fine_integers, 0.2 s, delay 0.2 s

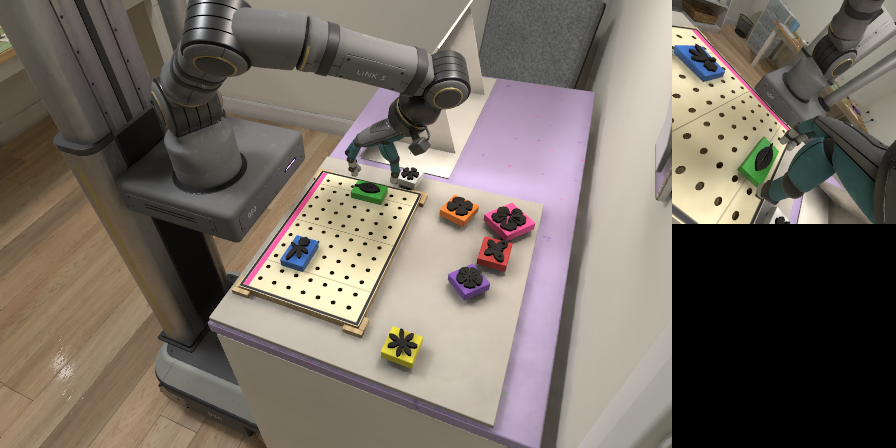R 400 36 71, 0 0 -100, -100 1 0, 58, tips 13 4 105, 18 74 105, 4 75 105. Camera 645 -577 608, -34 63 -70, 91 41 -7
39958,3630,7056,-22059,22313,-34,5794,1290,385,10462,1806,7409,10523,389,7469,10532

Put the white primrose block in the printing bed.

44486,9532,8220,-20600,23703,-40,5173,1243,813,10462,1806,6971,10524,340,7102,10534
